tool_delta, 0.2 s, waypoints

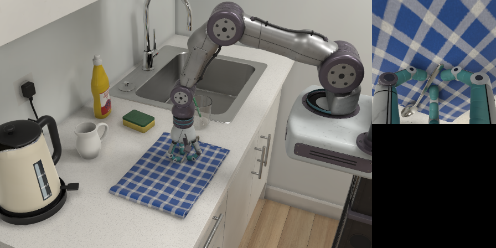R 3 779 999, 1 100 0, -93 1 37, 24, tips 0 -19 111, 16 9 111, -17 10 111. Camera 781, 1 55 84, 100 -1 0

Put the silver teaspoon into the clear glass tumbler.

R500500501500500500491t500505501i496498501m504498501
